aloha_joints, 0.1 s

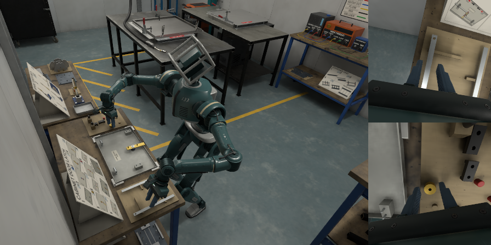R joints 78 52 -76 99 -96 96 30, 474 -262 36, 0 0 -100, 26 -97 0, 41. L joints 84 71 -82 96 -101 70 25, 534 408 67, 41 -1 -91, -2 -100 0, 31. Torso joints 338. Base. Camera 813 1014 1055, -46 -64 -62, -83 55 5
[1.460, 1.246, -1.422, 1.677, -1.771, 1.228, 0.432, 0.28, 1.363, 0.913, -1.321, 1.732, -1.680, 1.674, 0.532, 0.37, 0.338, 0.000, 0.000, 0.000]

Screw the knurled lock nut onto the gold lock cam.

[1.461, 1.247, -1.422, 1.677, -1.771, 1.229, 0.432, 0.28, 1.357, 0.915, -1.323, 1.733, -1.686, 1.665, 0.531, 0.37, 0.338, 0.000, 0.000, 0.000]
